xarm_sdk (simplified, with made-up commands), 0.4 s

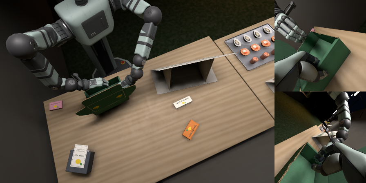R 372 -170 908, 9 26 -96, 33 90 27, 16, tips 13 25 104, 18 53 106, 3 54 105, -10 54 102. L 441 -83 835, -1 -2 -100, 33 94 -2, 4, tips 13 -29 105, 18 -46 106, 3 -45 105, -11 -44 102. Base. Camera 818 -199 1732, -32 18 -93, 63 78 -6
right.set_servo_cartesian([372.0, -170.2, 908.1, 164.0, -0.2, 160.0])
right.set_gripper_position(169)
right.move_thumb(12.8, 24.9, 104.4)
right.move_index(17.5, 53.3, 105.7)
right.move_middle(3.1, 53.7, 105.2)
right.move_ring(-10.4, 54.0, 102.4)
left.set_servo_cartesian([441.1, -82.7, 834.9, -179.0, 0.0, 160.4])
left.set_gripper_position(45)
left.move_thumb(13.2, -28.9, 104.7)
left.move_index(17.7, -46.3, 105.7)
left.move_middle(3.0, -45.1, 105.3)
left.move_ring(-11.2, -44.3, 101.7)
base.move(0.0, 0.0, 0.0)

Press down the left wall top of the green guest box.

right.set_servo_cartesian([374.0, -199.2, 905.2, 163.9, -0.4, 156.4])
right.move_thumb(12.5, 24.5, 104.6)
right.move_middle(3.1, 53.8, 105.2)
right.move_ring(-10.5, 54.5, 102.4)
left.set_servo_cartesian([457.5, -125.2, 834.5, -179.2, 0.0, 156.6])
left.set_gripper_position(0)
left.move_thumb(12.8, -47.0, 97.7)
left.move_index(16.9, -35.5, 101.6)
left.move_middle(3.8, -39.8, 102.4)
left.move_ring(-10.6, -43.2, 101.2)
base.move(0.0, -0.1, 0.0)
